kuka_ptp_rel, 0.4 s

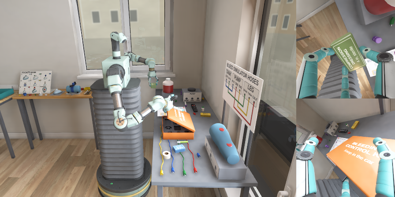R joints 9 42 -6 121 -118 69 -68, 469 -180 230, 49 76 -42, 3 -50 -86, 142, tips 0 -82 147, 71 41 146, -71 42 146. L joints 78 97 -90 124 -124 96 3, 285 487 205, 0 0 -100, 100 9 0, 66, tips 0 47 147, 33 -20 146, -32 -21 146. Torso joints 446. Base. Camera 360 -1591 828, -6 93 -35, 100 5 -3

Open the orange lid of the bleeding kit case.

R: PTP_REL {A1 9.91, A2 0.01, A3 -0.63, A4 -3.98, A5 -3.38, A6 4.52, A7 12.31}
R: SET_middle({middle_x 0.8, middle_y -1.0, middle_z -0.3})
L: PTP_REL {A1 0.01, A2 0.02, A3 0.01, A4 0.05, A5 -0.02, A6 0.02, A7 0.02}
L: GRIP(51.4)
